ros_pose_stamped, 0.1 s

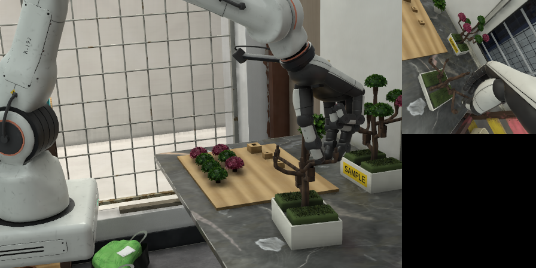R 654 -147 195, 1 -22 -98, 86 51 -10, 19, tips 21 46 176, 34 87 178, 9 87 177, -14 57 89, -30 55 83. Base. Camera 289 -1169 544, 11 96 -27, 99 -13 -6
pose: {position: {x: 0.6538, y: -0.1470, z: 0.1947}, orientation: {x: 0.489, y: 0.865, z: -0.093, w: 0.060}}
gripper: {position: 0.0191}
thumb: {thumb_x: 0.0214, thumb_y: 0.0463, thumb_z: 0.1760}
index: {index_x: 0.0340, index_y: 0.0870, index_z: 0.1779}
middle: {middle_x: 0.0094, middle_y: 0.0866, middle_z: 0.1772}
ring: {ring_x: -0.0141, ring_y: 0.0574, ring_z: 0.0894}
little: {little_x: -0.0303, little_y: 0.0554, little_z: 0.0828}
base: {forward: 0.0000, left: 0.0000, turn_left: 0.000}

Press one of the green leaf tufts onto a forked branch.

pose: {position: {x: 0.6500, y: -0.1369, z: 0.2245}, orientation: {x: 0.489, y: 0.866, z: -0.090, w: 0.060}}
gripper: {position: 0.0224}
thumb: {thumb_x: 0.0213, thumb_y: 0.0437, thumb_z: 0.1766}
index: {index_x: 0.0340, index_y: 0.0890, index_z: 0.1778}
middle: {middle_x: 0.0094, middle_y: 0.0892, middle_z: 0.1778}
ring: {ring_x: -0.0141, ring_y: 0.0573, ring_z: 0.0924}
little: {little_x: -0.0300, little_y: 0.0555, little_z: 0.0841}
